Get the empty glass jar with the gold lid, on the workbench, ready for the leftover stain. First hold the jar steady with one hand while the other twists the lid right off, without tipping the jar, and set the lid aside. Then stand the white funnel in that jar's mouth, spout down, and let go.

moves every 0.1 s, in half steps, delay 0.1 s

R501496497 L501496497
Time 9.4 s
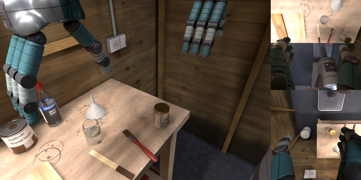C534 R569553412500600500435500424202t500381732i537616735m500616735r463616735e651410359 L455552340500600500565500576202t500620732i537383734m500383734r463383734e507419253

Ri500504499r500504499
Ri500517493r500517493
Ri500527487r500527487
Ri500536478r500536478
hold
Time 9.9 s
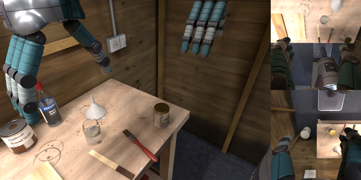C534 R569553412500600500435500424202t500381732i537632728m500616735r463632728e651410359 L455552340500600500565500576202t500620732i537383734m500383734r463383734e507419253

R502498499i500518487r500518487
Ri500510492r500510492
Ri500506495r500506495
Rt500501500 L504498498t500499500i500501500m500501500r500501500
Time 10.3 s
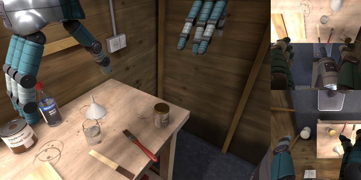C534 R569553412500600499435500424202t500380732i537662709m500616735r463662709e651410359 L455552340500600500565500576202t500620732i537383734m500383734r463383734e507419253

R503498496t500506500m500494500 Lt500494500i500506500m500506500r500506500
R503500496498502501500t500511500m500489500 L507498501500504500500t500488500i500512500m500512500r500512500
R501502497496504502500t500511500m500489500 L510496506500508500500t500489500i500512500m500512500r500512500
R499506498496506502500t500510499m500489499 L517496512500512500500t500491500i500511500m500511500r500511500
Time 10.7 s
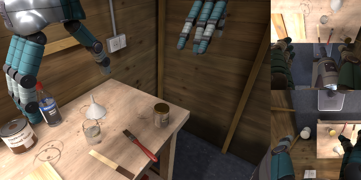C534 R569553412500600499435499424194t500387732i537664707m500610735r463664707e651410359 L455552340500600500565500576194t500613732i537390735m500390735r463390735e507419253

R499510498494508501500t500507500m500489500 L524498517500516500500t500493500i500511500m500511500r500511500
R500514496490510503500t500506500m500489500 L530498521500520500500t500494500i500511500m500511500r500511500
R500518496488512504500t500506500m500488500 L538498526500526500500t500494500i500511500m500511500r500511500
R500522496487514504500t500507500m500489500 L542498530500530500500t500493500i500511500m500511500r500511500
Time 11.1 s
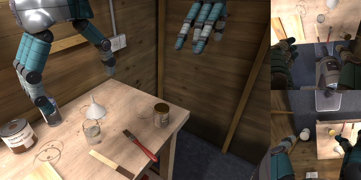C534 R569555411499600495431496428170t500397732i537664707m500595735r463664707e649411361 L459552344500600500573500568169t500603733i537405735m500405735r463405735e508419254

R497524495485518505500t500508500m500489500 L547500532500536500500t500492500i500511500m500511500r500511500
R497526495481520507500t500508500m500488500 L549500536500538500500t500491499i500511500m500511500r500511500
R499532494479522506500t500508499m500488500 L552500537502540499500t500491499i500512500m500511500r500511500
R499534494477524507500t500509499m500488500 L552500537502540499500t500490499i500512500m500512500r500512500
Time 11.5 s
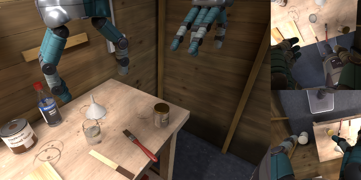C534 R568561410495599484423486438146t500406733i537664706m500581735r463664706e646412366 L468553351500600500588500548146t500593733i537419735m500419735r463419735e508419257

R499540494475526508500t500509500m500495500 L549500536502542499500t500490500i500512500m500512500r500512500
R497542495475528508500t500509500m500495500 L548498534500542500500t500489500i500505500m500505500r500505500
R498546492475528508500t500510500 L547500532499540498500t500489500i500504500m500505500r500504500
R498544492475530508500t500511500 L545502531501540497500t500489500
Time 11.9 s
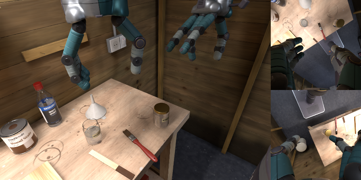C534 R567569409486594469415473456126t500416732i537664706m500571735r463664706e640415375 L478553358499600500598501521122t500582732i537432735m500432735r463432735e508420261

R497544490475530508500t500511500 L541502529501540497500t500489500m500502500
R497544490475530508500t500501500i500498502m500493500r500498501 L540502527502540499500t500495500i500505500m500504500r500504500
R498544487476528510500t500507500i500492507m500481498r500492507 L541504529502540499500t500499500i500501500m500501500r500501500
R498544487476528510500t500501500i500501500m500501500r500501500 L539504529502540499500t500497500i500501500m500501500r500501500e484516526
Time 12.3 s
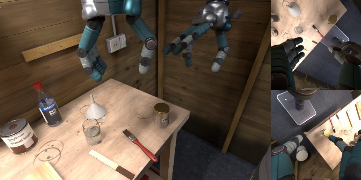C534 R566578408474586456409463480112t500427732i537664707m500567735r463663707e636421385 L486554365500600500600500492107t500571732i537435735m500435735r463434735e507421265

R496544488473530509500t500503500 L539502529500540500500i500499500m500499500r500499500e482516527
R495542489473530509500 L539504525499540498500i500499500
R496542491475530508500 L539506523499540498500t500499500
R497540490475530508500 L536504522501540497500m500499500
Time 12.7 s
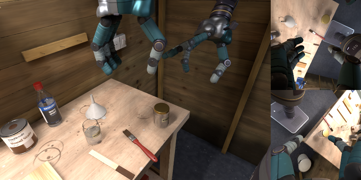C534 R564587406460575448410456506110t500429732i537664707m500567735r463664707e634429397 L494556372499600500593500463105t500568732i537436735m500436735r463435735e505423270

R496538488475530508500 L536504522502540499500
R496538488475530508500 L533506521502540499500
R496538487475528508500 L533510521502542499500
R494538487475528508500 L532510520500542500500
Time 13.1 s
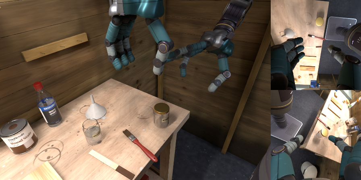C534 R563595405446563445416456532110t500429732i537664706m500568735r463664707e635440408 L501557377500600500579500438105t500568732i537435735m500435735r463435735e504425274

R492536488475530508500 L530510519500540500500
R494534487475530508500 L529508517502540499500
R496532487475530508500 L526508516502540499500
R494532487475530508500 L526508516502540499500
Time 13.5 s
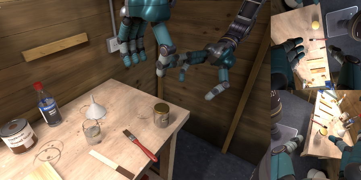C534 R561603403432550446427460555110t500429732i537664706m500568735r463664707e638453419 L507560382500600499557500418105t500568732i537435735m500435735r463435735e502428279

R492532488475530508500 L526510516500540500500
R490530489473530509500e521578541 L523512515500540500500e480526528
R492528488475530508500 L522512513500540500500
R491528487475530508500 L520514512501540497500
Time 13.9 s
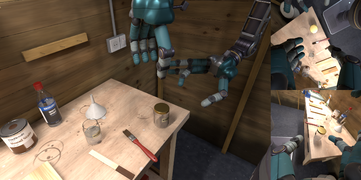C534 R559610402419537453442468575110t500429732i537664706m500568735r463664707e643467427 L512562386499600500531500405105t500568732i537435735m500435735r463435735e500431283

R489526487475530508500 L519512511502540499500
R489528487477528507500 L519512511502540499500
R490526489479526506500 L519514511500540500500
R489524487480524505500 L516514510500540500500
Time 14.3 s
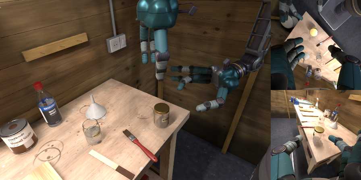C534 R556615401410525465460481590110t500429732i537664706m500568735r463664707e648483433 L516565389500600500502500400105t500568732i537435735m500435735r463435735e497434287

R490524489482520505500 L515514508500540500500
R488522490484518504500 L513514507502540499500
R489520492486516503500 L512516505502540499500
R491518491488514504500 L512514505502540499500
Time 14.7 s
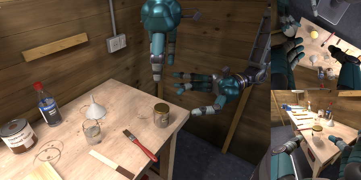C534 R554621400405517476474492596110t500429732i537664706m500568735r463664707e653496436 L519569391500600499473499404105t500568732i537435735m500435735r463435735e495438291

R492518493492510502500 L511516504500540500500e482528518
R492516493494508501500 L510516502501540502500e480530519
R490512494496506500500 L507518501501540502500e481528516
R489508492 L507516501502540499500e485524514
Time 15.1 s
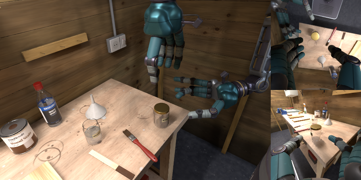C534 R552625399403514482482498598110t500429732i537664706m500568735r463664707e655505438 L521573393500600499447499415105t500568732i537435735m500435735r463435735e492443294

R490508494 L504516500502538499500e485524514
R491506496500500500500 L504514498502536499500
R493504495 L501514497500532500500
R496504496 L504510498500528500500
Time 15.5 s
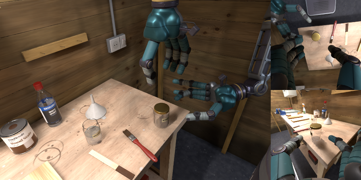C534 R550627399402513483483499599110t500429732i537664706m500568735r463664707e655509438 L522577393500600500425500434105t500568732i537435735m500435735r463435735e489447295

R497502495 L504508498500522500500
R498502496 L501508497500516500500
L499504498503512501500
R499498498 L499502498503508501500
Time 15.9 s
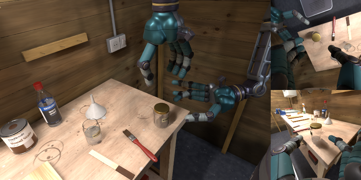C534 R549629398402513483483500599110t500429732i537664706m500568735r463664707e654510438 L523579394500600499415500447105t500568732i537435735m500435735r463435735e487450297

hold
L500498496500500500500
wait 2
L501496497
hold
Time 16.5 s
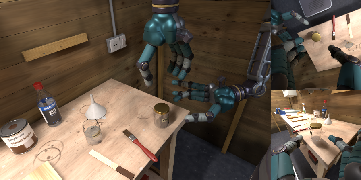C534 R549629398402513483483500599110t500429732i537664706m500568735r463664707e654510438 L523580394500600500413500450105t500568732i537435735m500435735r463435735e487450297

hold
R500494496 L502494495
R499494494 L501492493
hold
L500496496
hold
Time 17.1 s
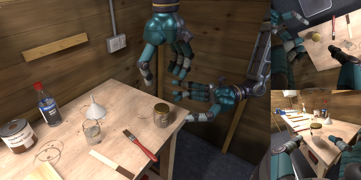C534 R549628398402513483483500599110t500429732i537664706m500568735r463664707e654510438 L523579393500600500413500450105t500568732i537435735m500435735r463435735e487449296

hold
Rt500504500m500496500 L501498497500502500500t500496500i500504500m500504500r500504500
R498498496t500505500m500495500 L501498497500506500500t500495500m500505500r500505500
R494498496 L501502497500510500500t500499500i500501500m500501500r500501500
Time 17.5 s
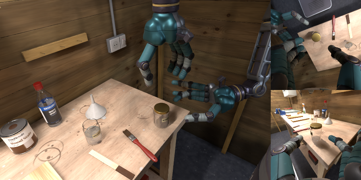C534 R549628398402513483483500599109t500430732i537664706m500567735r463664707e654510438 L523580394500600500413500451104t500568732i537436735m500436735r463435735e487450296

R489500496t500506499i500497503m500491499r500497502 L498504496500516500500t500494500i500503500m500503500r500503500
R487500496t500502500i500500501m500499500r500500499 L498508496500522500500t500498500i500501500m500501500r500502500
R485502496r500501499 L499510498500526500500t500495500i500503500m500503500r500503500
R482502496 L501514497500532500500t500500499i500501500m500501500r500501500
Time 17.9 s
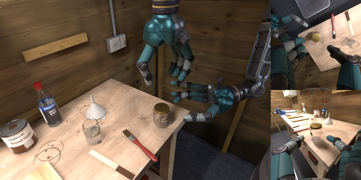C534 R547629398402513483483500599096t500435732i537664707m500560734r463662708e653511439 L523581394500600500408500460095t500563732i537439735m500439735r463439735e486451297

R478504496499500503500i500503497 L501518497502536499500t500501500e482530509
R478504496 L501520497502540499500t500501500e479532508
R476504496 L498520496502540499500e482532509
R478502496 L501518497500540500500e485530510
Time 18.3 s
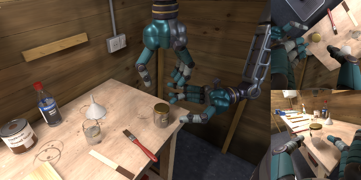C534 R543630397402512483483500599099t500435732i537661710m500562735r463664706e651514439 L523585394500600500401500484094t500563732i537440735m500440735r463440735e483456298

R479504493 L501518497501540502500e485528510
R479504493 L503518496501540502500
R479504495 L501518497502540499500
R479504495501500502500 L501518497502540499500
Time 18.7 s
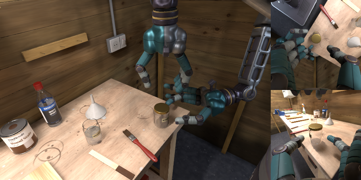C534 R538632397402512483483500599099t500435732i537661710m500562735r463664706e649516440 L523589394500600500401500514094t500563732i537440735m500440735r463440735e480461299

R479502497 L500520496502540499500
R478502496 L503518496500540500500
R480500496 L501518497500540500500
R481500494 L499518498500540500500e486532507
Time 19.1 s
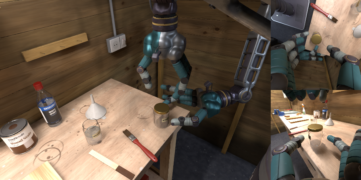C534 R534633396402511483483500598099t500435732i537661710m500562735r463664706e646519440 L523594394500600500409500542094t500563732i537440735m500440735r463440735e477465300

R481500494 L497520495502540499500e485534505
R480500492498500501500 L497518495503538501500e487530504
R481500494 L500518496503538501500
R484500495 L501518497500540500500
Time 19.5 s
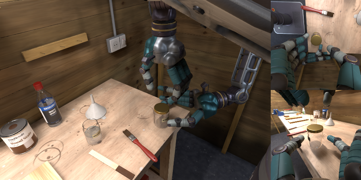C534 R530634396402511483483500598099t500435732i537661710m500562735r463664706e644521441 L523598394500600500425500566094t500563732i537440735m500440735r463440735e475471301

R485500496 L499520498500540500500
R487498496 L499520498500540500500
R488498495 L501520497502540499500
L500518496502540499500e489530505
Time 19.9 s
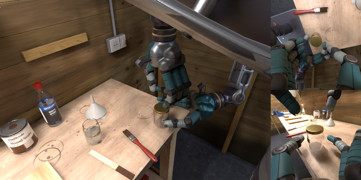C534 R526634395402510483483501598099t500435732i537661710m500562735r463664706e642522441 L523603394500600499447501585094t500563732i537440735m500440735r463440735e473475302

R496496497 L500518496502540499500e488530504
R497496499 L500518496501538502500e489530505
L499516498500538500500
L501516497500534500500
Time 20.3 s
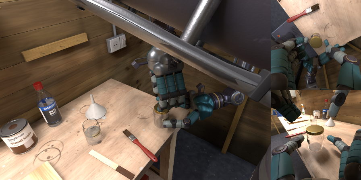C534 R525634395402510483483500599099t500435732i537661710m500562735r463664706e642522441 L523607393500600500473500596094t500563732i537440735m500440735r463440735e471480303

L499512498502528499500
L501510497502522499500
L499506498502518499500
L501504497500512500500
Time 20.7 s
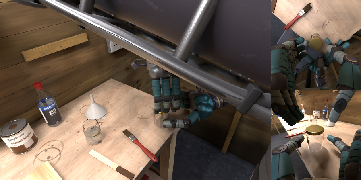C534 R525634395402510483483500599099t500435732i537661710m500562735r463664706e642522441 L523610394500600500494500600094t500563732i537440735m500440735r463440735e470484303

L501502497501508502500
hold
hold
hold
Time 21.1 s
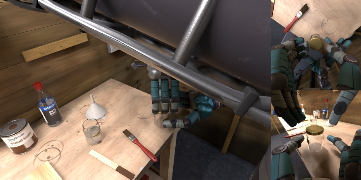C534 R525634395402510483483500599099t500435732i537661710m500562735r463664706e642522441 L523612394500600500502500600094t500563732i537440735m500440735r463440735e470485304

hold
Rt500503500i500503497m500497500
R500496496t500505500m500495500 L501500497
R502496495t500505500m500495500 L501504497
R501496493t500505500i500504496m500495500 L501508497
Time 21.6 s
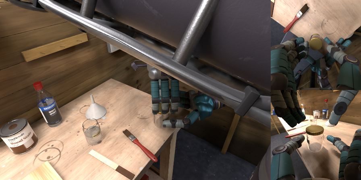C534 R525634395402510483483500599093t500438732i537660711m500559735r463664706e642522441 L523612394500600500501500600094t500563732i537440735m500440735r463440735e470485304

Rt500505500m500495500 L501510497
Rt500505500m500495500 L501512497
R501498497t500505500m500495500 L500514496
Rt500505500m500495500 L498514496
